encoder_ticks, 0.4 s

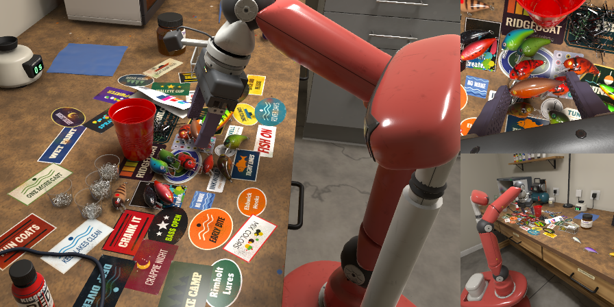R joints -9 -7 35 69 10 97 -20, 276 300 971, 16 29 -94, 92 -38 4, 71. Torso joints 178. Camera -251 627 1401, 63 -47 -62, -59 -81 3
1949,1965,2452,2836,2160,3157,1816,71,178

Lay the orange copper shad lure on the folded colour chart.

1984,2065,2397,2767,2115,3155,1772,67,178
